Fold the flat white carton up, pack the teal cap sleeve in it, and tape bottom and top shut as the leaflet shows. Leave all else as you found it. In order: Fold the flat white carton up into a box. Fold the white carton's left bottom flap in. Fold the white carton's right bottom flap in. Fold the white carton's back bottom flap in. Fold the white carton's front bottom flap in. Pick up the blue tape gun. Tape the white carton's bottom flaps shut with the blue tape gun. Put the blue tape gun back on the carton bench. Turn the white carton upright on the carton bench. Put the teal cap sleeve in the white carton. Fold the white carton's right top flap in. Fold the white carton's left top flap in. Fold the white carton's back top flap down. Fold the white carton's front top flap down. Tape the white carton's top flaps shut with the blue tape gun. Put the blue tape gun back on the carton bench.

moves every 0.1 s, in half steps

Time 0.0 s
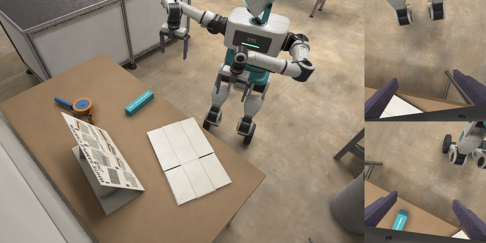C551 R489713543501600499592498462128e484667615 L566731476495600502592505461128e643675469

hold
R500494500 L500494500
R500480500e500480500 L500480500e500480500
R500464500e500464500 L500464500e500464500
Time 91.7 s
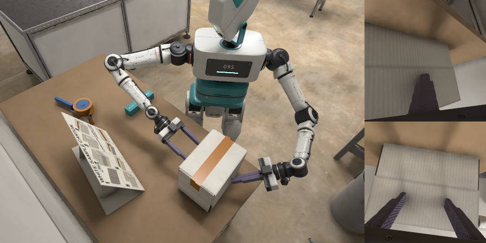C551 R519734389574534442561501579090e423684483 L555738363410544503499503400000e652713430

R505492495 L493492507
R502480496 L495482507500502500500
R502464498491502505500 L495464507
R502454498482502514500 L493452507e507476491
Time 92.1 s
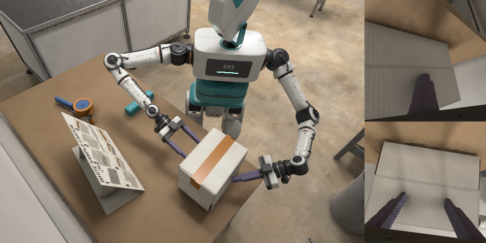C551 R520731389574534442561504579090e423681483 L555734363410544502499503400000e653712429

R503446494471500523500 L493446507
R503444492460500529500 L491448505
R503454494449498534500 L491454505
R502462496443496535500 L489462507
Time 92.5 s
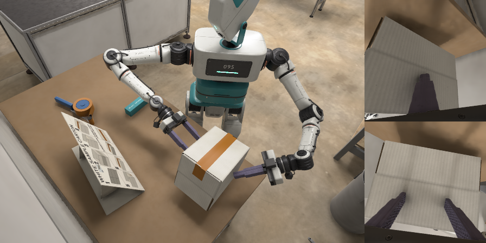C551 R520719389567531433556539573090e422679486 L555723362410544502499503400000e654707428

R502474496444494531500 L489474507
R503482494446492529500 L489484505
R503492494448490528500
R503498494452490526500 L491500505
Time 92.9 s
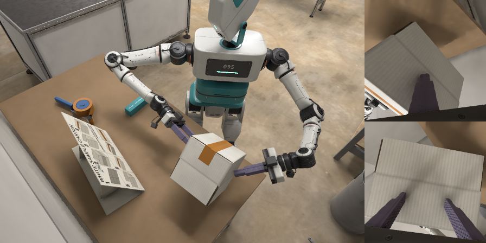C551 R520715390566517427539576552090e422685489 L555720362410544502499503400000e654705427

R503504494455488524500 L491504507
R503508494454486526500e504512484 L491510507
R503512494454484528500 L491516507
R505516495452482530500 L489520507
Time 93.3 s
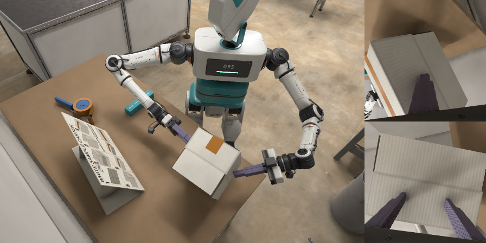C551 R521716391570506429520594528090e423688487 L555721362410544502499503400000e653706427

R505520495449480536500 L489524507
R505522495446476542500 L489526507
R502522496448476546500 L489524505
R501522496450478546500 L490522503
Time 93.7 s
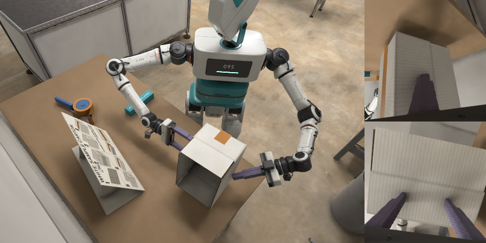C551 R522722392580502440491599491090e424689482 L554726362410544502499503400000e652708427

R500518498452478548500 L492518503
R500518498453480553500e500478482 L492518503
R501520496453482553500e501468478 L491518505
R501526496455486553500e500470484 L491524505
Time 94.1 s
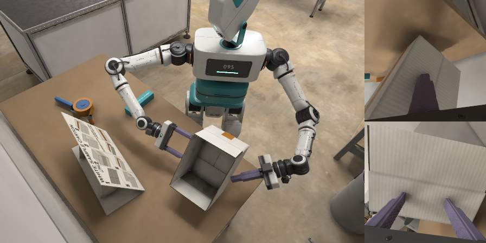C551 R521729393586515451458575449090e424685479 L554731361410544502499503400000e651710428

R501534496455490553500e502472482 L489532505
R501542496455492553500e502482488 L489540505
R501550496457496549500e503496488 L489546505
R501556496460498541500e503508490 L491552507
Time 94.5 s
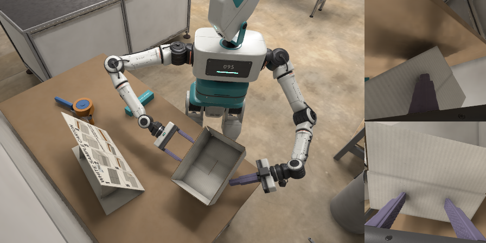C551 R521739393580530448440534427090e424681477 L553740361410544502499503400000e649713428

R499554496465500536500e505524495 L491552507
R501550496472500529500e504532499 L491550507
R502544496477500521500e504538502 L491544507
R502534496484502514500e503534504 L491534507
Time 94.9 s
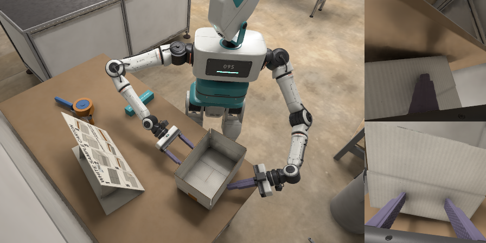C551 R520750392575534442437506422090e425687477 L553750361410544502499503400000e646717429

R504524499491502509500 L493526507
R502514498 L495516505
R498508500 L498510502
R492502503 L502504496
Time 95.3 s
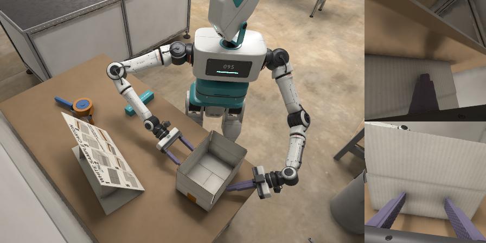C551 R520755393572534440437497422090e425690478 L553754361410544502499503400000e644718429

R485498510 L511502489
R480496518 L520494482
R475490521 L527490479
R477492519 L525490481
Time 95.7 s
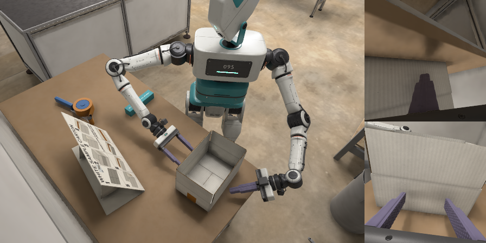C551 R515754396572534440436498423090e424687482 L557754358410544503498503400000e643716428

hold
hold
hold
hold
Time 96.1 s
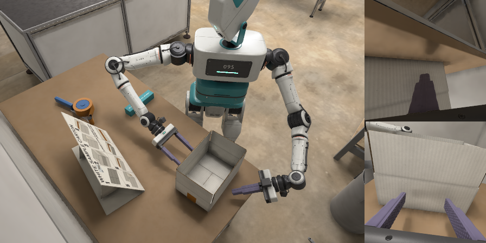C551 R514753397572534440437498423090e423686483 L559753356410544503498503400000e643715427

R498478500510512517490 L514474504498502498540
R499458504520524537500 L527448507497502496540e540478501
R498448512522526545500e497480512 L546440520493506489540e556468505
R494448519524522547500 L565450541489514478540e569462515
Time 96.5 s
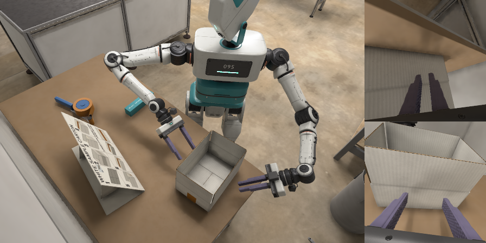C551 R514744398550559436427489433080e422682486 L566743360414550504494499400027e651711428

R479460538522510547500 L581456561482522467540e580454524
R464480562519488543500 L586458582479526461540e585450533
R453504583518466535500 L581462595479526461540e580450538
R448520592515452524500 L564466597480526463540
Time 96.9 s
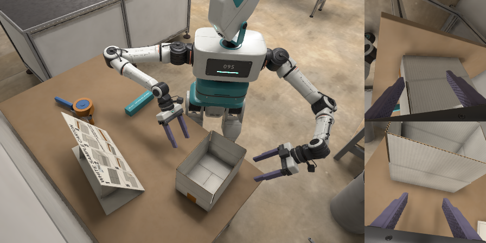C551 R506741411536577448438478425080e422678490 L582736376430571508478489403097e669701436

R443528598514446520500 L552470595482524465529
R435530603514442518500 L543470604482524465500
R428528606516440518500 L534468613482524465500
R418526609516440518500 L526468616484522468500
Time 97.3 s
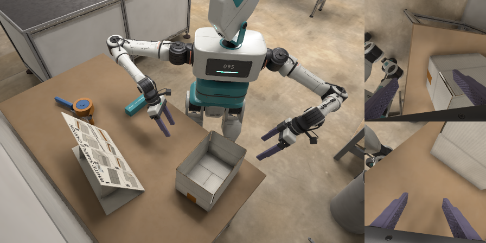C551 R488746437541588477484482403080e422676510 L594730402455589505456483412126e680692444

R408526607516440520500e514498566 L520466615486520470500
R402526606516440520500e515500556 L510466610487520472500e511466505
R400526604516440518500 L504470599489518476500
R392524601516442520500 L500482561496510485500
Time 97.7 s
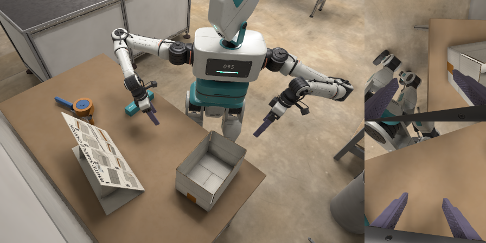C551 R466751459533594503531492405080e426675524 L596724425474597499442484420126e683685447

R387520599516442520500 L499494522501504496500
R385516592514444520500e518490535
R388512589514446520500e519490539
R395510581514450518500e518486535
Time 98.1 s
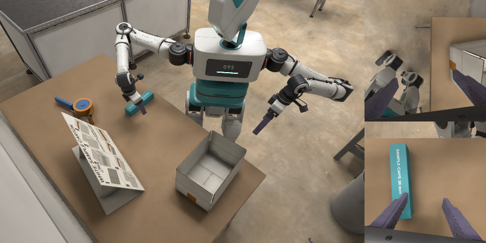C551 R441753478514597522567507426080e430672534 L596723426474597500442485420126e683685446

R406508571512454516500e517484526
R438506545509472511500
hold
R494502501502498502500
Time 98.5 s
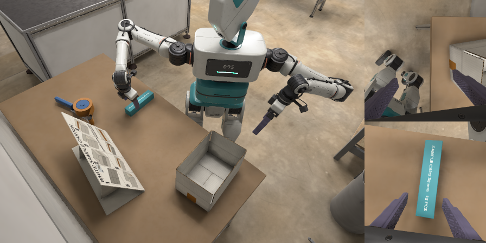C551 R431754485504596528578514439080e432670538 L596723426474597501442485420126e683685446

hold
hold
R503522504500500502500
R509544507
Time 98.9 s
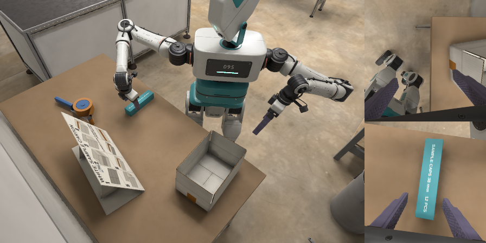C551 R431757486503596528578515439080e432670537 L596723426474597501442485420126e683685446

R511552509
R509550509500500502500
R505530505
R502508502
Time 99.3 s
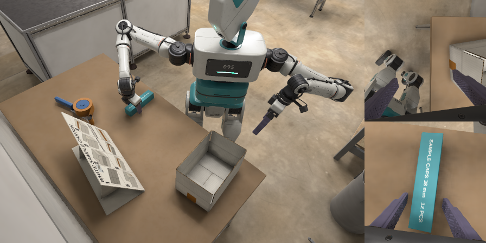C551 R433766487502596529578516440080e431669535 L596723426474597501442485420126e683685446

R500500500
hold
R500500500500500500461
hold
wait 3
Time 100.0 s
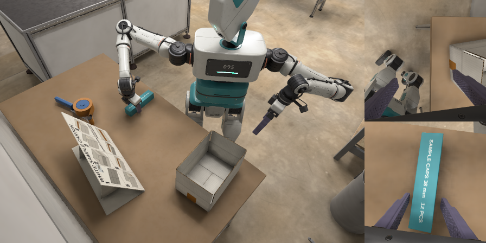C551 R433765487502596528578516440061e431669535 L596723426474597501442485420126e683685446

hold
hold
R498502500500500500500
hold
R498504500500500500492
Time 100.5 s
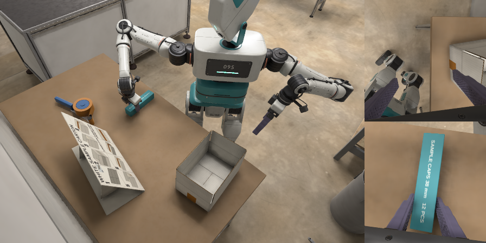C551 R433765487503596528578516440048e431669535 L596723426474597501442485420126e683685446

Re500508502
hold
hold
hold
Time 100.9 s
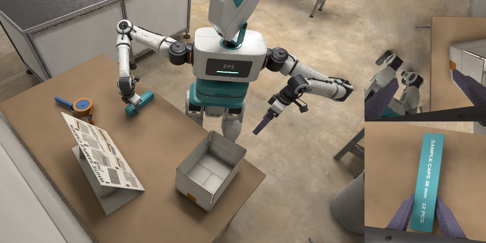C551 R433765487503596528578515440047e431670536 L596723426474597501442485420126e683684446

hold
hold
R499472496
R502440488500502502500
R511426475502512502500
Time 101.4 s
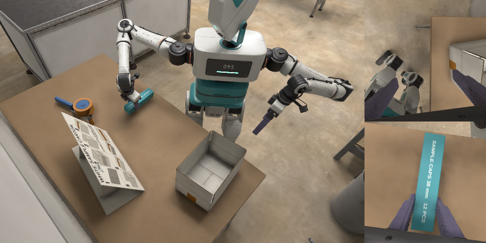C551 R433757486502596528577516438044e432669537 L596723426474597501442485420126e683684446

R521426458504524502500e483514476
R534430440504540502500
R546434427502554502500
R560436423500562502500
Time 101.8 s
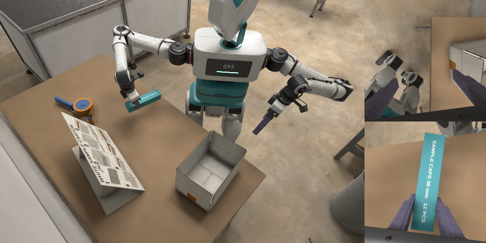C551 R440743475508596527557518420044e427672528 L596723426474597501442485420126e683684446

R572436424498566502500
R581438430496568501500
R587442432494568499500
R583446432492568497500
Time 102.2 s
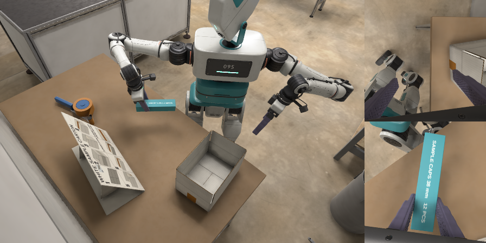C551 R461728459519597516504515401044e423674514 L596723426474597501441485420126e683684446

R576450429492568497500
R564454421492568499500
R557456415492568501500
R553460404492568501500
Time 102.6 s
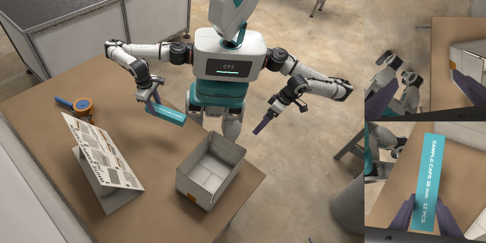C551 R477718441522598499454510412044e421674499 L596723426474597501441485420126e683684446

R552460394492568501500
R549462387492568503500e516488391
R549466387492568503500e526478390
R558470394492568503500
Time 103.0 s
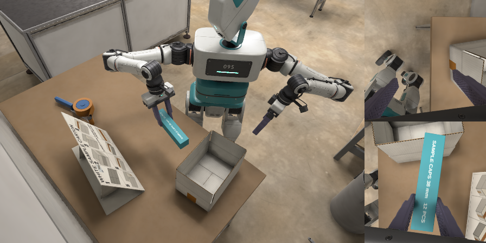C551 R490710417515598484416504446044e425672475 L596723426474597500441485420126e683685446

R567476402494568503500
R578480413494566501500
R588484425496566499500
R599492436496564499500
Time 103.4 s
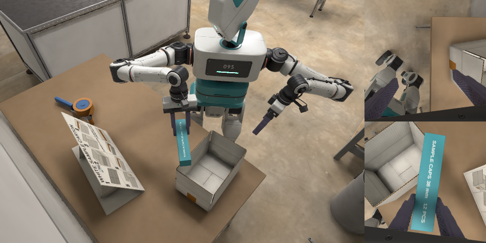C551 R509706398504597477400503494044e439666449 L596723426474597500441485420126e683684446

R608502445496564501500
R609512449498564502500
R607524451499564504500e626470427
R603536451501566506500e634464444
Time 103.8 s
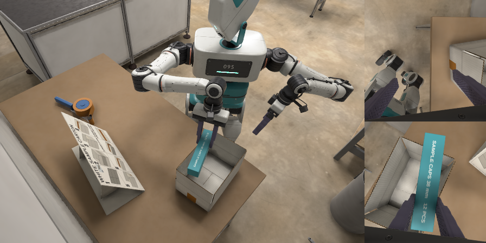C551 R531709387492597478407500536044e465659430 L596723426474597501441485420126e683684446

R591540451499562506500e630478458
R554526469498538504500
hold
R496502499
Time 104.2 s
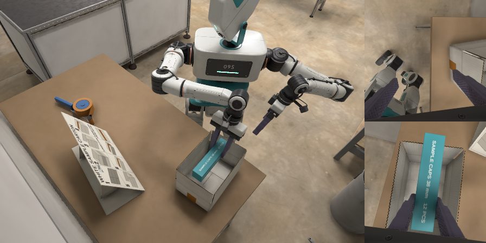C551 R544714379483597482421498561044e484657424 L596723426474597501441485420126e683684446

hold
hold
hold
R503538508
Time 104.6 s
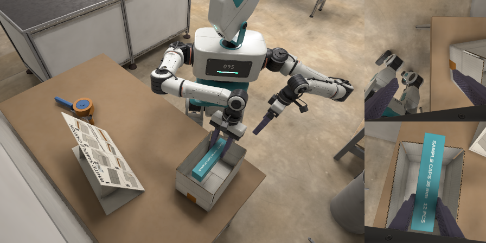C551 R544715379483597482421498561044e484657425 L596723426474597501442485420126e683684446

R508576515
R507594509
R504594502
R502596500
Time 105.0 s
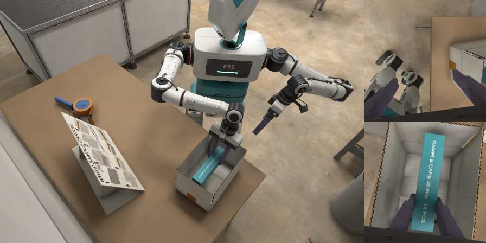C551 R545736381483597482421497561044e483666423 L596723426474597501442485420126e683684446

R498596500
R496592499
R496584498
R497574496
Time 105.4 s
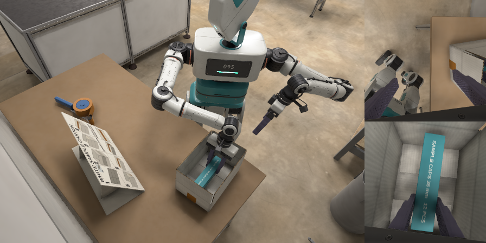C551 R544756381483597482421497561044e483677422 L596723426474597501442485420126e683684446

R497562496
R496546498
R496532498
R498516500
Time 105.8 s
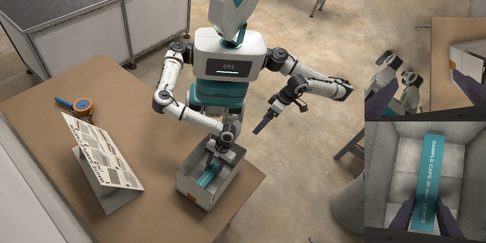C551 R544764380483597482421497561044e484682422 L596723426474597500442485420126e683684446

hold
hold
R500502498 L500500498
hold
hold
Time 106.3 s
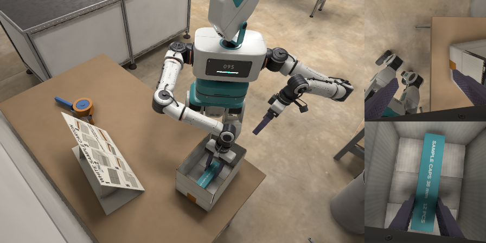C551 R544764380483597482421498561044e484682422 L596723426474597501442485420126e683685446

hold
R500500500
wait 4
R500500500500500500536 L500500500500500500460
L500500500500500500460
L500500500500500500460
L500500500500500500460
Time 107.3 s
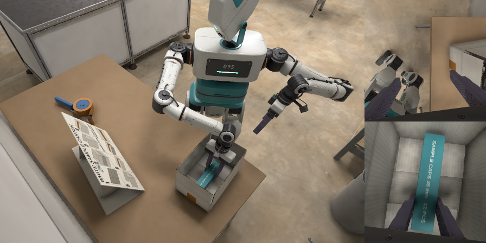C551 R544764380483597482421498561048e484682422 L596723426474597501442485420102e683684446

L500500500500500500461
hold
hold
hold
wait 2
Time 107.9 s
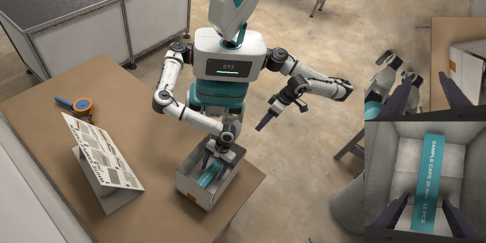C551 R544764380483597482421498561080e484682422 L596723426474597501441485420063e683684446

R500488500
R500464502
R500436500
R500414498
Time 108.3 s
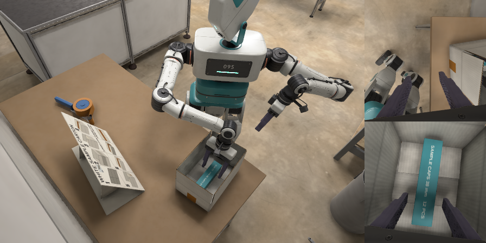C551 R544756380483597481421498561080e483678422 L596723426474597501441485420063e683684446

R502396498 L479488491504500502500
R504384499 L441466476511502507500
R502382500502502500500 L414458461513502508500
R495388505504502499500 L408466448511500507500
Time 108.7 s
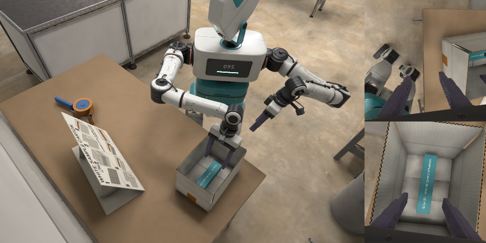C551 R545731380483597482421498562080e483666423 L585717421470595507441488420063e673685434

R477410521509500495500 L410480434505500509500
R451448538513500490500 L412492416499498508500
R431480550520500484500 L411500406495498505500
R425500551522500483500 L408502402493498505500
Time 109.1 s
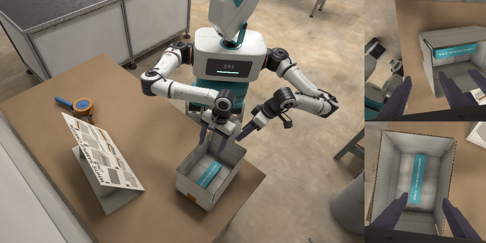C551 R535718387491599491421498561080e471662427 L566714404466594509442487419063e654684421

R438520543518500486500 L410504400491496507500e420486466
R462542525511500491500 L414506400487494508500
R485560510506500497500 L416502401485492510500
R496570501 L416500403484492512500
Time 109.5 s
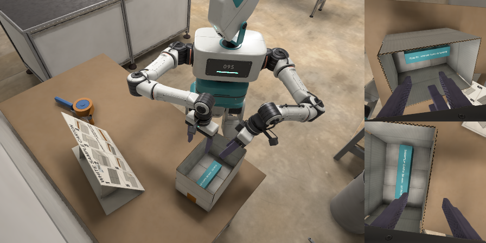C551 R526725394498600500421498561080e459668432 L546715382461592502446479419063e635681414

R498558500 L418500401482494514500
R500528502 L420502401482492514500
L441502424485494510500
L475502462491496505500
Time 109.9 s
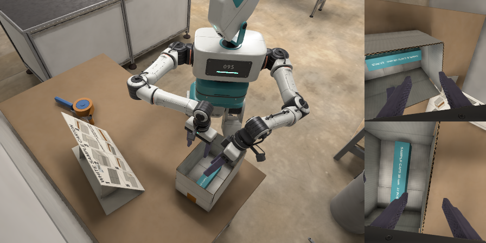C551 R526733394498600501421498561080e459672432 L530716364454589493451468419063e619680412

hold
hold
hold
hold
